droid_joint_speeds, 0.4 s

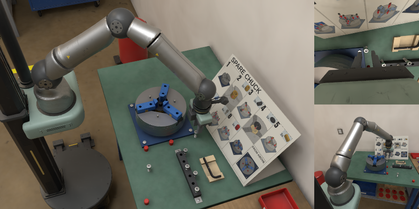R joints 13 47 -29 82 25 57 -47, 557 -310 74, 0 0 -100, 0 -100 0, 28. Torso joints 539. Base. Camera 155 -968 1140, 21 59 -78, 95 -31 1

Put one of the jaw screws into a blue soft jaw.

[0.01, 0.03, 0.02, 0.02, 0.01, -0.05, -0.01, 0.75, 0.000, 0.000, 0.000, 0.000]
